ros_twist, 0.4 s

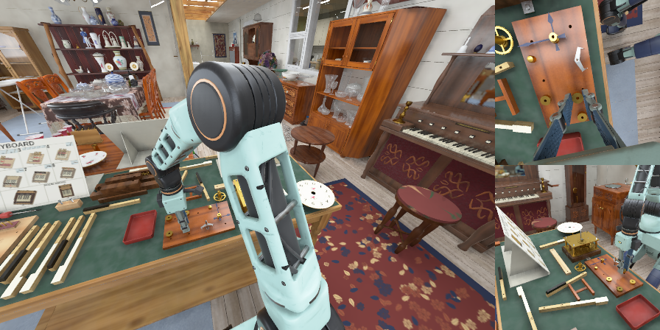R 443 183 59, 0 0 -100, -100 0 0, 25. Base. Camera 2 103 603, 76 -30 -58, -37 -93 0

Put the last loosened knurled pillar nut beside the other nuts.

twist: {linear: {x: 0.002, y: 0.002, z: -0.030}, angular: {x: 0.00, y: 0.00, z: 0.00}}
gripper: {position: 0.000}
cmd_vel: {linear: {x: 0.000, y: 0.000}, angular: {z: 0.000}}
